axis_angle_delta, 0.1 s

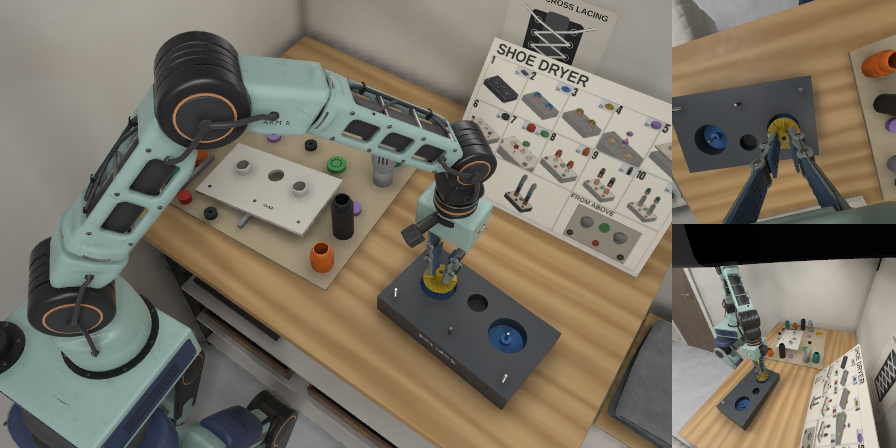R 411 -386 901, 0 0 -100, 12 99 0, 17. Base. Camera -115 -528 1746, 49 33 -81, 52 -86 -4

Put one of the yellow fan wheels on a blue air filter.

position: -0.1 -0.1 -0.4; gripper: 0.8
base: 0.0 0.0 0.0
